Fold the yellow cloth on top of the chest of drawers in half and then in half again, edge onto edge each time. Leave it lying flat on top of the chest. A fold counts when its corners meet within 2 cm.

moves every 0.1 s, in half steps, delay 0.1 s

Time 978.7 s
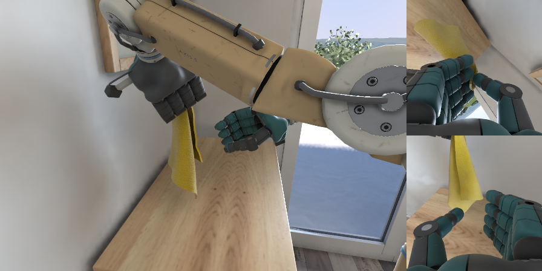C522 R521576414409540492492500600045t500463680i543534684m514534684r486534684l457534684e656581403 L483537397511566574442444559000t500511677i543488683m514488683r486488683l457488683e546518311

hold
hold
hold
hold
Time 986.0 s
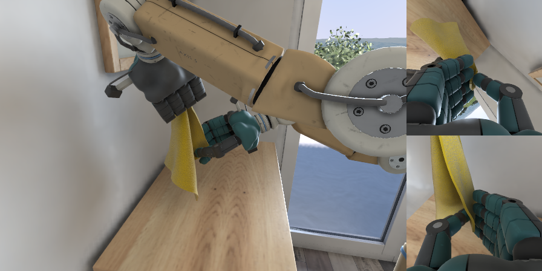C522 R500582413409540492492500600000t500484681i543508684m514508684r486508684l457508684e638579404 L483537397511566574442444559000t500511677i543488683m514488683r486488683l457488683e546518311

Rt500511495m500494498r500494498
hold
hold
Rt500511496
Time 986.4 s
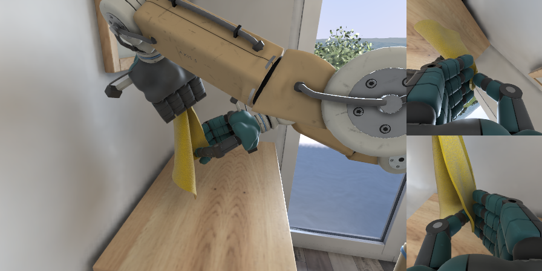C522 R500582413409540493492500600000t500484681i543507684m514507684r486507684l457507684e638579404 L483537397511566574442444559000t500511677i543488683m514488683r486488683l457488683e546518311

hold
hold
hold
hold
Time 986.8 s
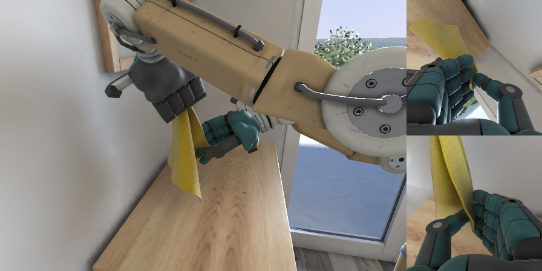C522 R500582413409540493492500600000t500484681i543507684m514507684r486507684l457507684e638579404 L483537397511566574442444559000t500511677i543488683m514488683r486488683l457488683e546518311

hold
hold
hold
hold
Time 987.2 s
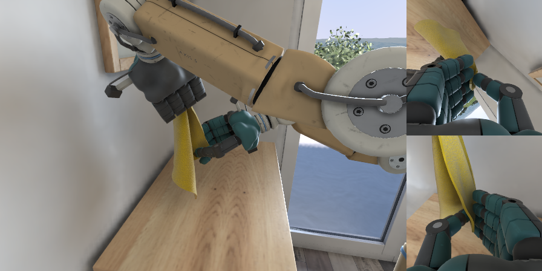C522 R500582413409540493492500600000t500484681i543507684m514507684r486507684l457507684e638579404 L483537397511566574442444559000t500511677i543488683m514488683r486488683l457488683e546518311

hold
hold
hold
hold
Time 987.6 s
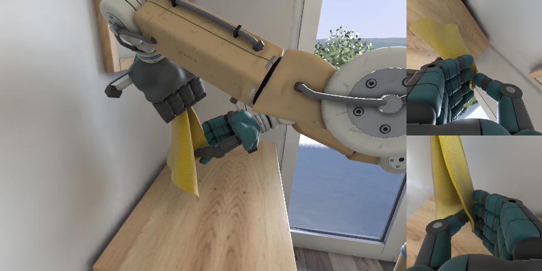C522 R500582413409540493492500600000t500484681i543507684m514507684r486507684l457507684e638579404 L483537397511566574442444559000t500511677i543488683m514488683r486488683l457488683e546518311

hold
hold
hold
hold
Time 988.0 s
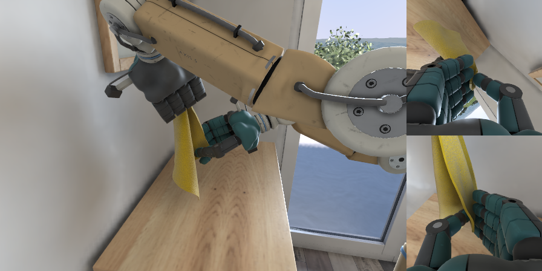C522 R500582413409540492492500600000t500484681i543507684m514507684r486507684l457507684e638579404 L483537397511566574442444559000t500511677i543488683m514488683r486488683l457488683e546518311

hold
hold
hold
hold
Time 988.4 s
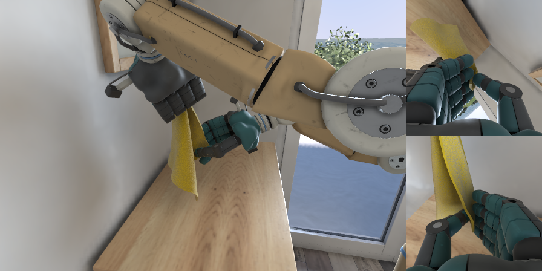C522 R500582413409540492492500600000t500484681i543507684m514507684r486507684l457507684e638579404 L483537397511566574442444559000t500511677i543488683m514488683r486488683l457488683e546518311

hold
hold
hold
hold
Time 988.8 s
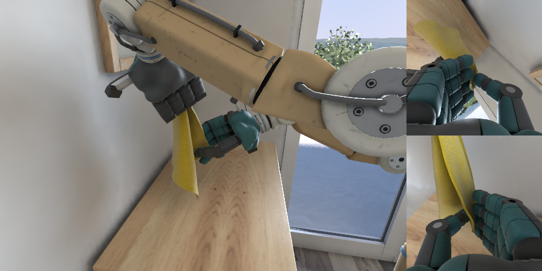C522 R500582413409540493492500600000t500484681i543507684m514507684r486507684l457507684e638579404 L483537397511566574442444559000t500511677i543488683m514488683r486488683l457488683e546518311

hold
hold
hold
hold
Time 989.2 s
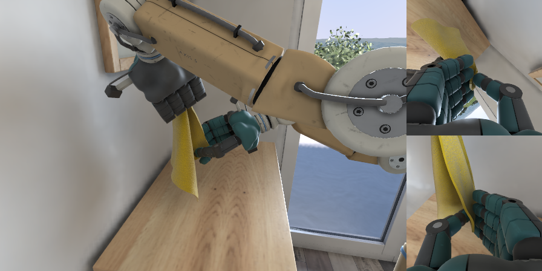C522 R500582413409540493492500600000t500484681i543507684m514507684r486507684l457507684e638579404 L483537397511566574442444559000t500511677i543488683m514488683r486488683l457488683e546518311

hold
hold
hold
hold
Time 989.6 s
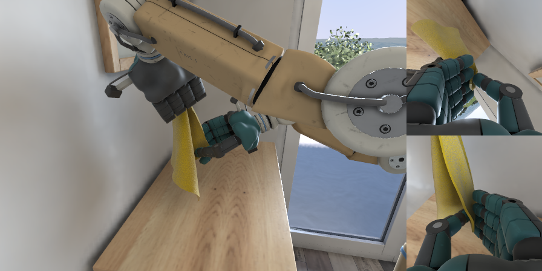C522 R500582413409540493492500600000t500484681i543507684m514507684r486507684l457507684e638579404 L483537397511566574442444559000t500511677i543488683m514488683r486488683l457488683e546518311

hold
hold
hold
hold
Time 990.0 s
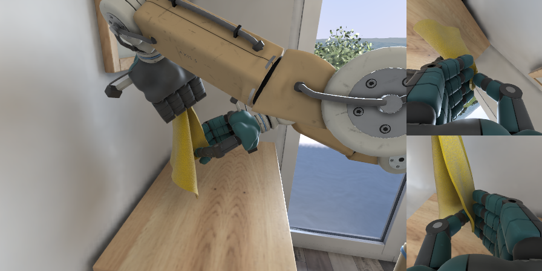C522 R500582413409540493492500600000t500484681i543507684m514507684r486507684l457507684e638579404 L483537397511566574442444559000t500511677i543488683m514488683r486488683l457488683e546518311

hold
hold
hold
hold
